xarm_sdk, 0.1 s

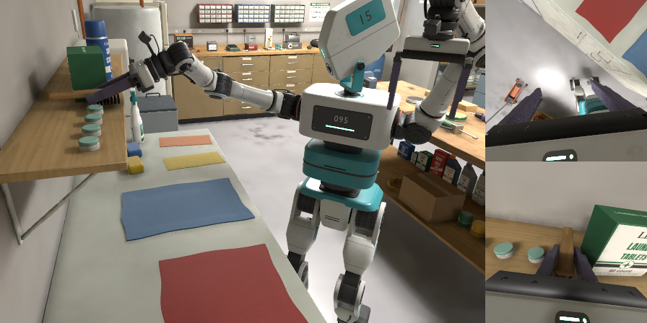R 716 -540 447, 66 -65 -37, -71 -71 0, 40. L 406 241 458, 0 0 -100, 0 -100 0, 128. Camera 1374 258 723, -80 -42 -43, -47 88 2
right.set_servo_cartesian([716.3, -539.5, 446.8, 179.4, -68.0, -44.3])
right.set_gripper_position(262)
left.set_servo_cartesian([405.9, 240.9, 458.1, 180.0, 0.0, 0.1])
left.set_gripper_position(850)

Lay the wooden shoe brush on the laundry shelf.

right.set_servo_cartesian([715.5, -540.1, 437.8, 179.3, -68.0, -44.3])
right.set_gripper_position(402)
left.set_servo_cartesian([405.7, 241.2, 458.1, 180.0, 0.0, 0.1])
